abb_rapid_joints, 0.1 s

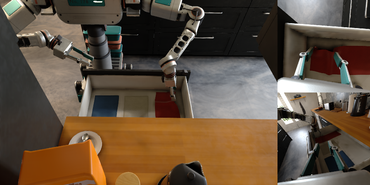R joints 61 46 -71 134 -129 39 3, 431 31 1035, 23 90 -36, 97 -26 -2, 36. L joints 69 74 -92 109 93 -96 -29, 443 535 777, 0 26 -96, 99 -13 -4, 84. Torso joints 287. Camera 1275 317 1791, -63 -1 -77, -1 100 0
T_ROB_R: MoveAbsJ [61.1,45.9,-70.5,133.8,-129.3,39.2,3.2], vmax, fine, tool0;
T_ROB_R: g_MoveTo 36.1;
T_ROB_L: MoveAbsJ [69.4,74.1,-92.0,108.6,93.0,-95.6,-29.0], vmax, fine, tool0;
T_ROB_L: g_MoveTo 84.5;
Set_torso [286.5];

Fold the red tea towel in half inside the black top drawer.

T_ROB_R: MoveAbsJ [61.1,45.9,-70.5,133.7,-129.2,39.2,3.2], vmax, fine, tool0;
T_ROB_L: MoveAbsJ [68.7,76.0,-90.4,106.8,97.8,-93.0,-54.9], vmax, fine, tool0;
T_ROB_L: g_MoveTo 75.3;
